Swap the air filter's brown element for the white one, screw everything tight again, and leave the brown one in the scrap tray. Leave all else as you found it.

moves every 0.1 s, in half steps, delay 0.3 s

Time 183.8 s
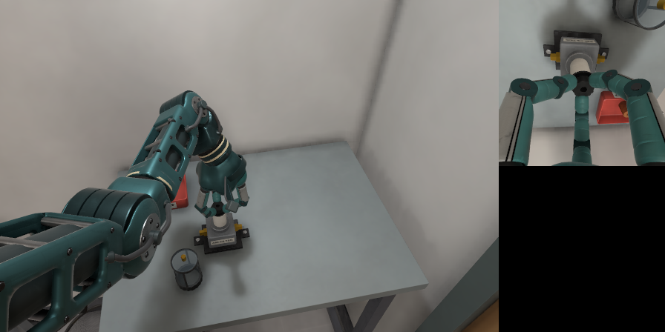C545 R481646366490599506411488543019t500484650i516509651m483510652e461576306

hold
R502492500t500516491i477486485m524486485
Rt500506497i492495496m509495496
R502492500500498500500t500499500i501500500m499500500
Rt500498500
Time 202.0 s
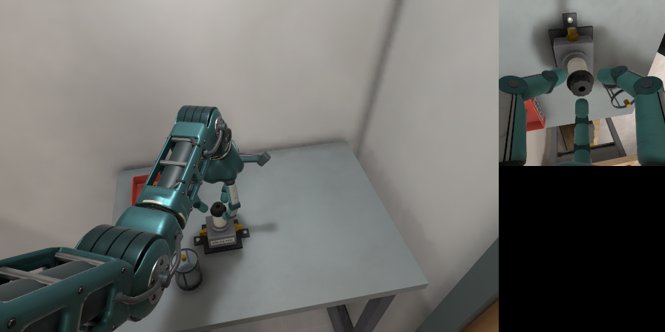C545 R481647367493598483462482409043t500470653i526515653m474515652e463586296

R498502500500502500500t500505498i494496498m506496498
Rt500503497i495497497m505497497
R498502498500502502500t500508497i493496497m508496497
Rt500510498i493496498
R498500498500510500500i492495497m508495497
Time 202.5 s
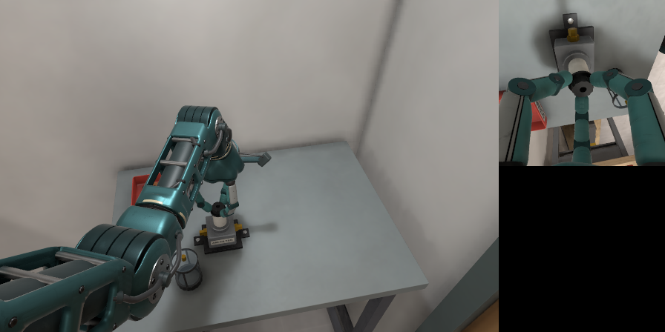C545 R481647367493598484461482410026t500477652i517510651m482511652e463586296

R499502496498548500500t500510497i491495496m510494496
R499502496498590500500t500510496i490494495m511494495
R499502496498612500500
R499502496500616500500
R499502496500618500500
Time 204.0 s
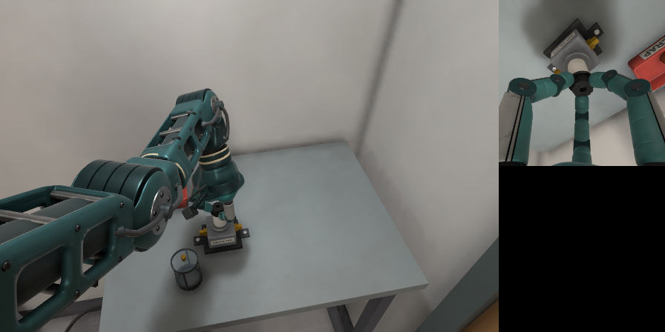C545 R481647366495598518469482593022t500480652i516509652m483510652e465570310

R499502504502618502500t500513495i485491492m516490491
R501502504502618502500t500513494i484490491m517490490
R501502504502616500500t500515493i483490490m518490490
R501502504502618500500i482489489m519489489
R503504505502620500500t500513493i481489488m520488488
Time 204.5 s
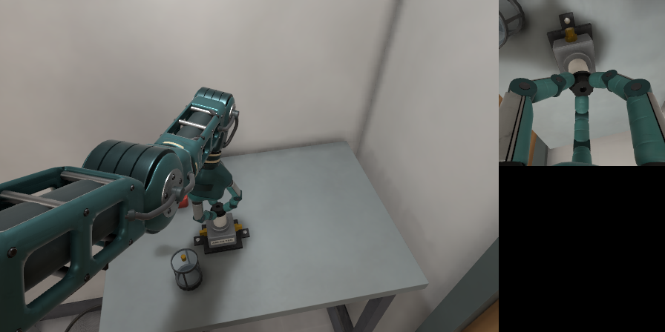C545 R480647366512598513565482574021t500482652i516509652m483510652e469569311

R504504503502620500500t500514493i480488487m521488487
R504504503502618498500t500515493i479488487m522487487
R506502501500618498500i478487486m523487486
R506502499500618498500t500516492i477487485m524486485
R506504499500618498500t500517491i476486484m525486484
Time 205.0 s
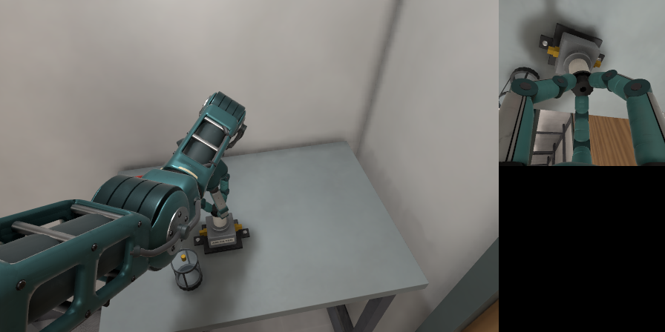C545 R480647367517598496597482481020t500484651i516509652m483510652e469577303

R504504499500618498500
R505504497500618498500t500519490i474485483m526485482
R505504497498610498500i473485482m527484482
R503502496498572498500t500520489i473484481m528484481
Rt500521488i472484480m529483479
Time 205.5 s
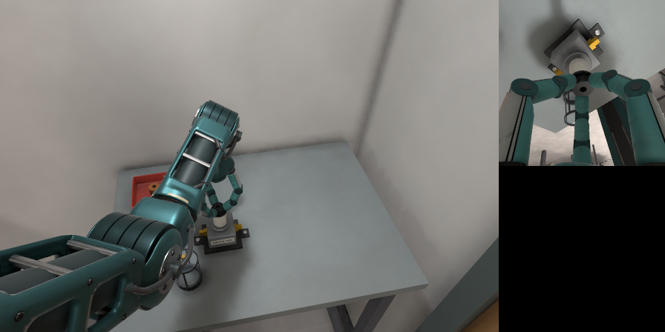C545 R481647367504598483533483407020t500483651i516509652m483510652e466584297

R501502496498506498500
hold
hold
Rt500516492i477487486m523487486
Rt500506497i492495496m508495496
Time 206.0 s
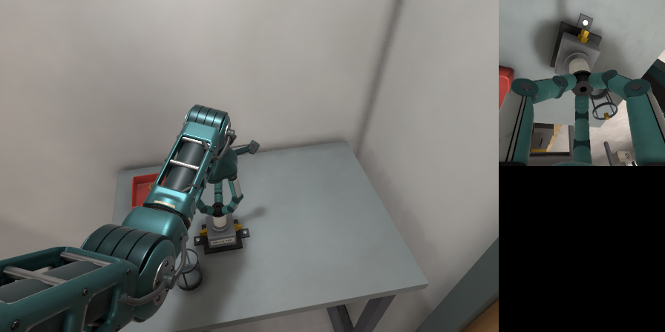C545 R481647367500599483502483401019t500484651i516509652m483510652e465585296

R501502496498500500500t500499500i501500500m499500500
R501502496498498500500
Rt500498500i501501500m499501500
R498504498498492500500t500497500i502501499m498501499
R498504498500456500500t500493501i505503500m495503500
R499502496504418503500t500488502i507504500m493504500
R499502496507398505500t500486503
R498502498511392508500t500487502
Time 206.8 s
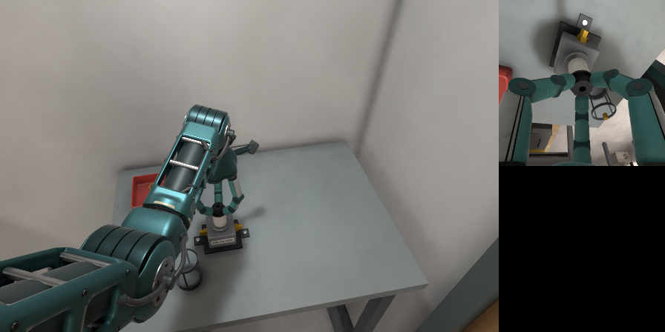C545 R481647367501598483508483402025t500482650i518511652m481511652e465585296

R502498500511392510500t500495501i502501501
R502498500509396511500t500502500
R502498500506408513500
R502498502502422512500t500503500
R504500503501434510500
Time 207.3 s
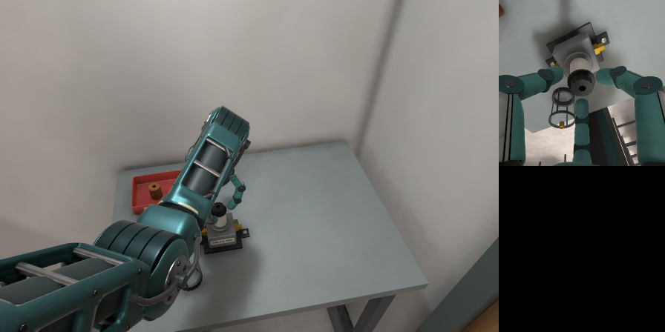C545 R481647366507600495583491446045t500466653i525515652m474515652e471582299

R500498500501456506500t500501500
hold
R498500498500496500500
hold
hold
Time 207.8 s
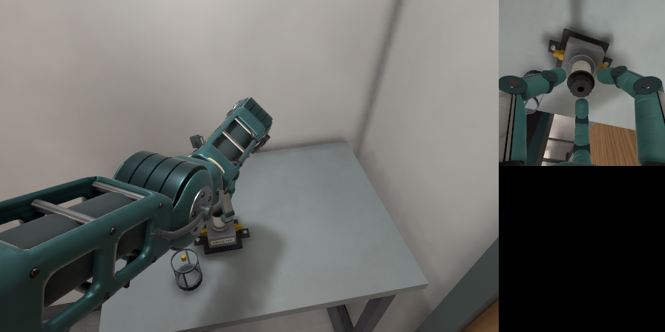C545 R481647367500600500600500499043t500470653i526515653m474515652e476569308

hold
hold
hold
R500500500
hold
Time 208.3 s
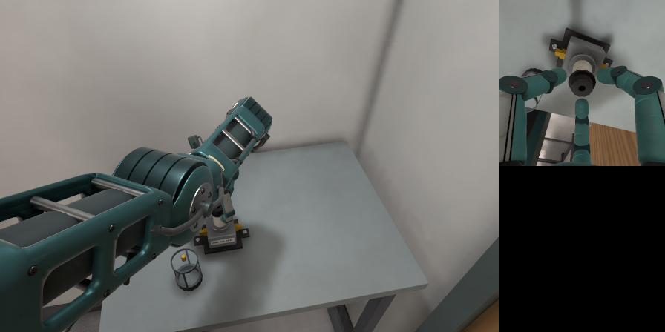C545 R481647367500600500600500500043t500470653i526515653m474515652e476568308

hold
Rt500505500i495497500m503498501
Rt500511500i491495500m508495501
R500500502500502500500t500513500i489494500m510494500
Rt500506499i498499499m506497499
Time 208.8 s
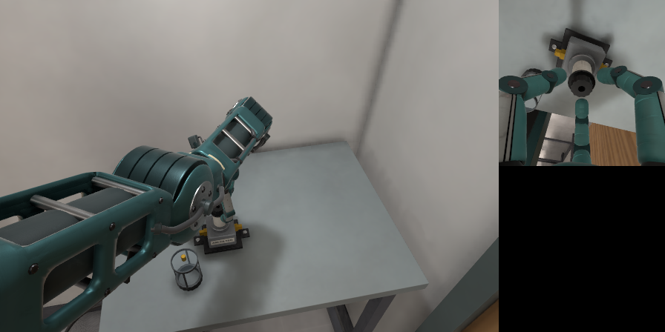C545 R481647367500600500600500500043t500470653i526515653m474515652e476568309

R500500500500502500500t500505497i493496496m507496496
R502502500500502500500i493496496
R502500500t500508497i490494496m509495496
R502500500500506500500t500509497i490494496m510494496
R500500500500532500500t500510497i489494496m511493496
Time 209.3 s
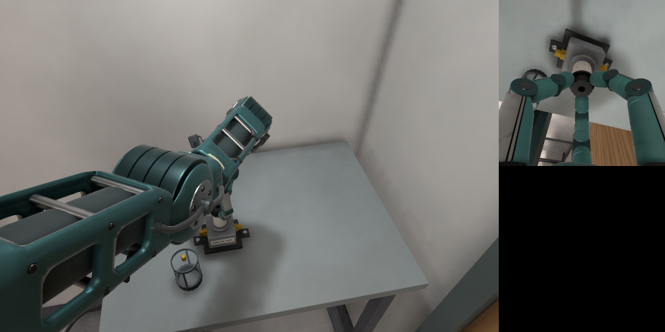C545 R481647367500600500600500499023t500480652i517510652m482510652e476568309

R500500500500560500500t500510496i488493495m512493495
R500502498500576500500t500511495i487492493m514492493
R500502498500592500500t500512495i486492493m515491493
R500502498500608500500t500513494i485491492m516491492
R500502498502618500500i484491491m517490491
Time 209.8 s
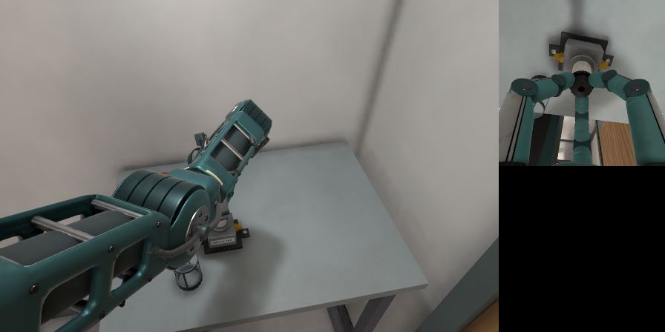C545 R481647367500600499596499471022t500481653i516509652m482510653e474579301

R500502500502614500500t500514493i482490489m517490490
R500502502502578500500t500515493i481489489m518489490
R500502502502534500500t500516493i480488488m519488489
Rt500516492i479488487m521488487
Rt500517492i478487487
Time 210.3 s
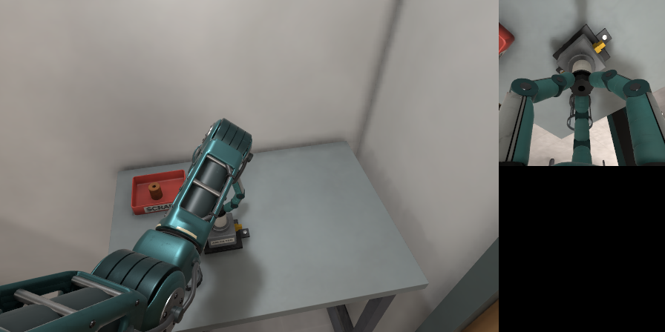C545 R481647367500600499542499409021t500481652i516509653m483510653e467590289

R500502500500506500500t500518491i477487486m523487486
R500502500500536500500i476486484m524486485
R500502500500568500500t500519490i475486484m524486484
R500502500502560500500t500520489i474485483m525485483
Ri473484482m526485483
